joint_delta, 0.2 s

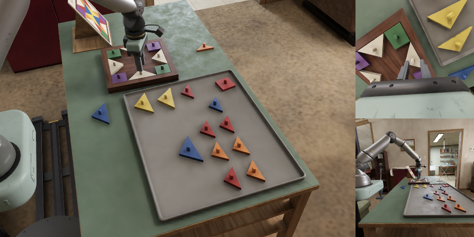R joints -35 43 -4 88 3 49 56, 529 315 78, 0 0 -100, -44 -90 0, 28. Torso joints 484. Base. Camera 395 -687 800, 18 68 -71, 95 -29 -5

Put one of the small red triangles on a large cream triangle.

R525477495520503503484500
